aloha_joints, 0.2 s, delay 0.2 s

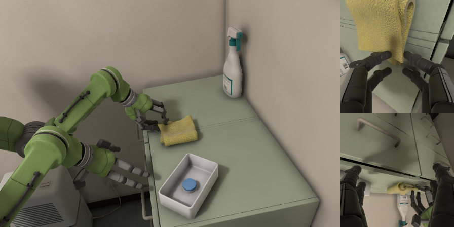R joints -34 -34 70 86 149 99 60, 473 66 0, 53 35 -77, -55 84 0, 126, tips 18 -74 147, 18 74 147, -18 74 147, -18 -74 147. L joints 4 -10 52 84 32 -114 34, 593 257 -8, 53 14 -83, -84 -1 -54, 20, tips 19 18 147, 18 -18 146, -18 -18 147, -18 18 147. Torso joints 601. Camera 583 -473 556, 6 80 -59, 98 -15 -11
[0.066, -0.173, 0.903, 1.470, 0.552, -1.985, 0.599, 0.16, 0.019, 0.018, 0.147, 0.018, -0.018, 0.146, -0.018, -0.018, 0.147, -0.018, 0.018, 0.147, -0.596, -0.592, 1.225, 1.493, 2.601, 1.730, 1.051, 1.00, 0.018, -0.074, 0.147, 0.018, 0.074, 0.147, -0.018, 0.074, 0.147, -0.018, -0.074, 0.147, 0.601]

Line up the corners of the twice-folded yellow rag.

[0.064, -0.162, 0.900, 1.460, 0.549, -1.980, 0.599, 0.17, 0.019, 0.018, 0.147, 0.018, -0.019, 0.147, -0.018, -0.018, 0.147, -0.018, 0.019, 0.147, -0.596, -0.593, 1.225, 1.494, 2.601, 1.731, 1.051, 1.00, 0.018, -0.074, 0.147, 0.018, 0.074, 0.147, -0.018, 0.074, 0.147, -0.018, -0.074, 0.147, 0.601]
